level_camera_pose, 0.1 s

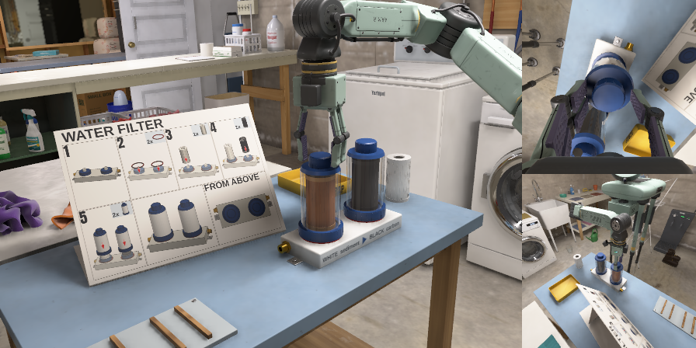R 100 262 881, 0 100 0, -86 0 51, 60. Camera 1264, -1 32 95, 100 5 0
R525565470500600500414500551060

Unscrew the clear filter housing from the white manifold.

R525565470500600500414500551020
